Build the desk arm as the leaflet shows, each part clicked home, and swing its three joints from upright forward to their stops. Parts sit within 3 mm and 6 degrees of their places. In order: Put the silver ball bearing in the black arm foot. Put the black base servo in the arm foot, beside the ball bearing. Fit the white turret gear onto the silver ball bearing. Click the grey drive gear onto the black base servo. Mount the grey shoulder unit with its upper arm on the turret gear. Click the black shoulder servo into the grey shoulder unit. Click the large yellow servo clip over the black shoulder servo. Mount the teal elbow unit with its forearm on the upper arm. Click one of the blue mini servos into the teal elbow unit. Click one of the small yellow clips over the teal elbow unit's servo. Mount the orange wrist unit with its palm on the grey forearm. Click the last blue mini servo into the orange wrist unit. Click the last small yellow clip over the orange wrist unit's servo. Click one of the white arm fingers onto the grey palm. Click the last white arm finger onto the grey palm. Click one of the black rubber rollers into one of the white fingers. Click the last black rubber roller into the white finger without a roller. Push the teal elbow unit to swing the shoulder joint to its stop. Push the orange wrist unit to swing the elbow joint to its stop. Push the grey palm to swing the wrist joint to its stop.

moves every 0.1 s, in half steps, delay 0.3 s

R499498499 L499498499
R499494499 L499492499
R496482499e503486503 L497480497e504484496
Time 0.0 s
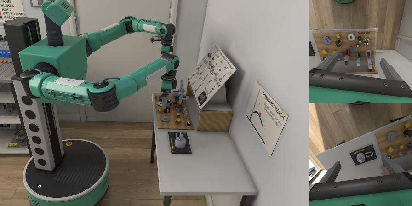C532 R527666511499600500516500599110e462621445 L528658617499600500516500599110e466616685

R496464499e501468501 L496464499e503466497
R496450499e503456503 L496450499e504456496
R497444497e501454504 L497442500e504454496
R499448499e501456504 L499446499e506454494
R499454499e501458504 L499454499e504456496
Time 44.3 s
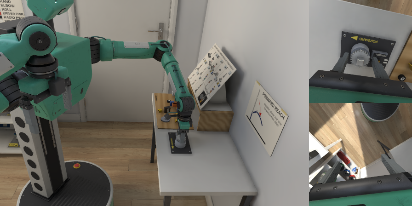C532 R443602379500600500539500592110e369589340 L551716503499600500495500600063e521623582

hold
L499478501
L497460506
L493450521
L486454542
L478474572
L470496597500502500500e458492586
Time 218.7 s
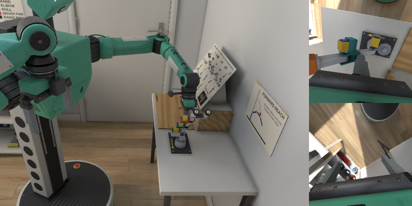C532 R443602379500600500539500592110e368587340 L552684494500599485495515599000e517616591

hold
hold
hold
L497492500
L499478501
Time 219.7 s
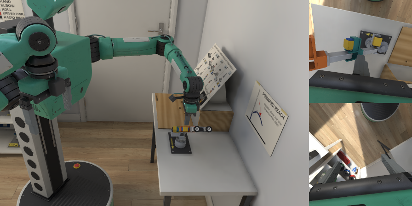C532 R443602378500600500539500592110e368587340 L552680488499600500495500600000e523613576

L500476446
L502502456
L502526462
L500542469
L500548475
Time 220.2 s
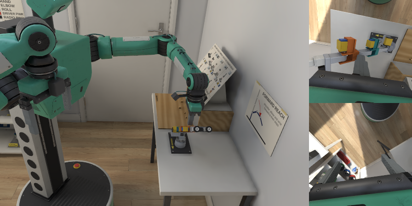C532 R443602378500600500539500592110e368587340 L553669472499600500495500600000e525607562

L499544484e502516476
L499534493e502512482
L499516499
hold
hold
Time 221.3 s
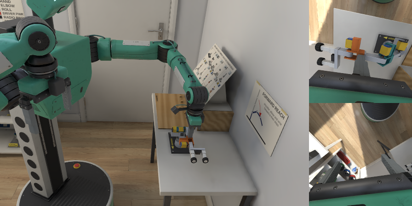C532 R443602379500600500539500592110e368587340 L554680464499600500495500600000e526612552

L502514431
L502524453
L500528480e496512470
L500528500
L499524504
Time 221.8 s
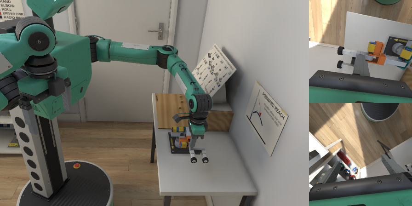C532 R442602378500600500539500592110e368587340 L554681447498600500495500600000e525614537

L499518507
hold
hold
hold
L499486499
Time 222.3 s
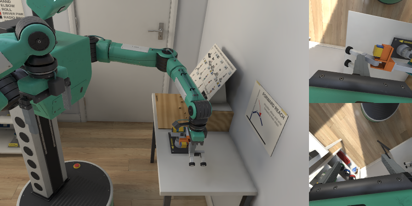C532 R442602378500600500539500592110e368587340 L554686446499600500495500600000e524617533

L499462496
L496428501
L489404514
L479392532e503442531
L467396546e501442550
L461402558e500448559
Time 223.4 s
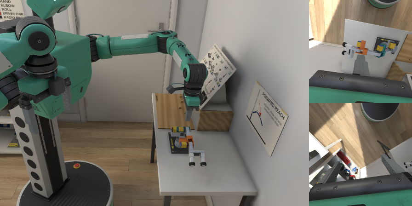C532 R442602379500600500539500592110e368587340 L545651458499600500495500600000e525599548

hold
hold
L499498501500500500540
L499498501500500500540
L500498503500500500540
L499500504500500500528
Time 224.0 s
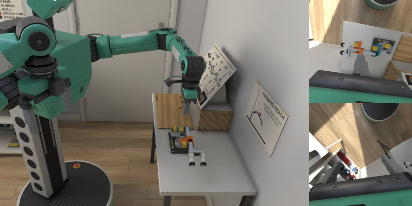C532 R443602378500600500539500592110e368587340 L544647461499600500495500600000e524596552

hold
hold
hold
hold
hold
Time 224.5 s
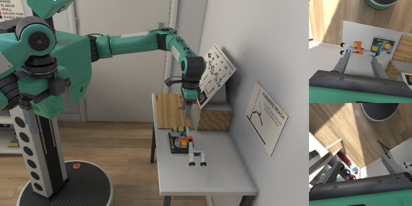C532 R442602378500600500539500592110e368587340 L544647461499600500495500600060e524596552

hold
hold
hold
hold
hold
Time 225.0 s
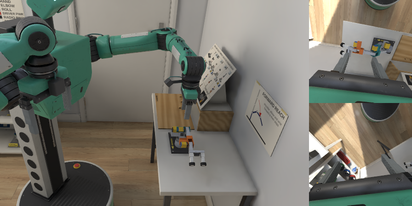C532 R442602378500600500539500592110e368587340 L544647461499600500495500600060e524596552

hold
hold
hold
hold
hold
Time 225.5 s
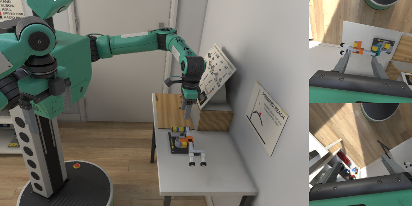C532 R442602378500600500539500592110e368587340 L544647461499600500495500600060e524596552

done
